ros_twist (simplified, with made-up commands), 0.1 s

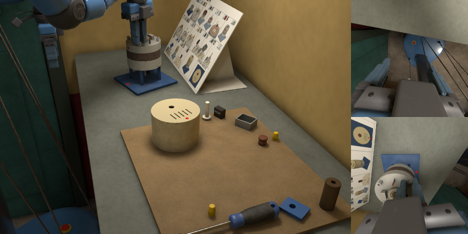R 441 167 1027, -1 0 -100, -86 -51 1, 16. L 161 211 977, 0 0 -100, 0 -100 0, 94. Base. Camera 246 -959 1406, 23 83 -51, 96 -28 -1

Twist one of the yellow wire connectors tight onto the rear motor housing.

right_twist: {linear: {x: 0.017, y: -0.015, z: 0.040}, angular: {x: 0.00, y: 0.00, z: 0.04}}
right_gripper: {position: 0.024}
left_twist: {linear: {x: 0.000, y: 0.000, z: 0.000}, angular: {x: 0.00, y: 0.00, z: 0.00}}
left_gripper: {position: 0.094}
cmd_vel: {linear: {x: 0.000, y: 0.000}, angular: {z: 0.00}}
